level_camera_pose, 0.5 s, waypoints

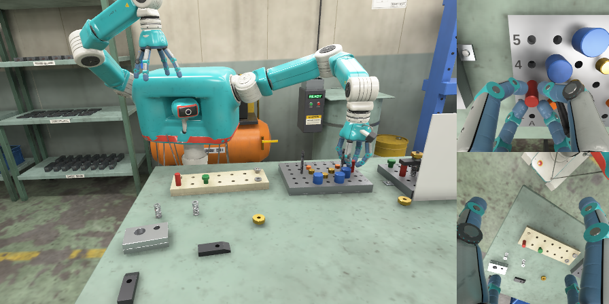R -224 73 875, 0 100 0, 98 0 -22, 126, tips 0 -73 123, 72 0 123, 0 72 123, -72 0 123. L 356 337 747, 0 100 0, -70 0 -71, 21, tips 0 17 123, 17 0 123, 0 -18 123, -17 0 122. Base. Camera 395, -1 36 93, 100 4 0
R444518469500600500598500478126t500500500i500500500m500500500r500500500 L589584437500600500430500429021t500500500i500500500m500500500r500500500 B500500500

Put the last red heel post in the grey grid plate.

L589579437500600500430500429022t500501500m500500501r499500501
